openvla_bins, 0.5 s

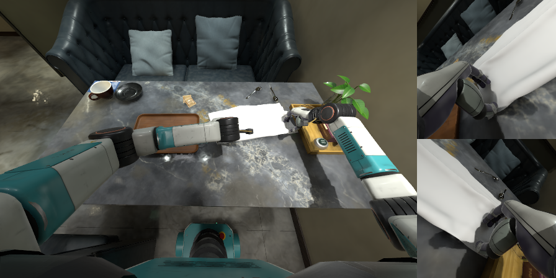R 402 -70 689, 0 53 85, -17 -84 52, 44, tips 15 18 122, 23 77 123, 6 77 123, -8 31 78, -18 32 70. L 57 -21 657, 0 52 86, 17 84 -51, 44, tips 15 -18 122, 24 -77 123, 7 -77 122, -9 -32 78, -18 -32 70. Camera 563, 0 -53 -85

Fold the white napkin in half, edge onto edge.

127 128 128 128 128 128 120 128 128 128 128 128 128 128 128 128 128 128 128 128 128 128 127 128 128 128 128 128 120 128 128 128 128 128 128 128 128 128 128 128 128 128 128 128
